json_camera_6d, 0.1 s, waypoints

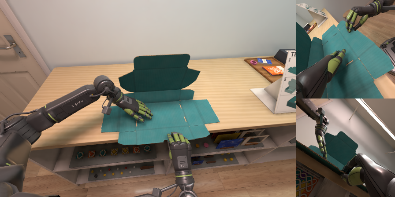R 97 165 561, -9 -39 92, -4 -92 -40, 0, tips 16 38 124, 22 50 126, 5 51 125, -12 51 121, -27 49 109. L -89 100 637, -14 70 70, -98 -2 -17, 30, tips 55 -103 75, 26 -143 97, 4 -154 102, -17 -145 97, -40 -123 85. Base. Head 12 46. Camera 1382, 0 -70 -72
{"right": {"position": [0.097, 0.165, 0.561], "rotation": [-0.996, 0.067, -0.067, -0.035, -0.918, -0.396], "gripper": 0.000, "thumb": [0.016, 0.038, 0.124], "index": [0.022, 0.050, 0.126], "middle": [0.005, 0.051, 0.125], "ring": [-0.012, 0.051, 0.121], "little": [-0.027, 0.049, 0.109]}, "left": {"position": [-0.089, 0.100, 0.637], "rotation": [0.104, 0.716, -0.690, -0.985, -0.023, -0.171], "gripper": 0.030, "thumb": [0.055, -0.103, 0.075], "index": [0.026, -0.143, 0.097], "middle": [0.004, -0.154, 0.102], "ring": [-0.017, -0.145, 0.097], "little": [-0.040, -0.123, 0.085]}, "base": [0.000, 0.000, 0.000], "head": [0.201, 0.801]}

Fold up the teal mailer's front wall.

{"right": {"position": [0.096, 0.156, 0.557], "rotation": [-0.995, 0.068, -0.073, -0.054, -0.983, -0.177], "gripper": 0.000, "thumb": [0.019, 0.070, 0.108], "index": [0.019, 0.031, 0.116], "middle": [0.004, 0.044, 0.121], "ring": [-0.012, 0.048, 0.120], "little": [-0.027, 0.048, 0.109]}, "left": {"position": [-0.092, 0.103, 0.639], "rotation": [0.102, 0.712, -0.695, -0.981, -0.044, -0.188], "gripper": 0.015, "thumb": [0.055, -0.103, 0.075], "index": [0.027, -0.142, 0.098], "middle": [0.005, -0.145, 0.110], "ring": [-0.018, -0.144, 0.098], "little": [-0.039, -0.123, 0.085]}, "base": [0.000, 0.000, 0.001], "head": [0.186, 0.795]}
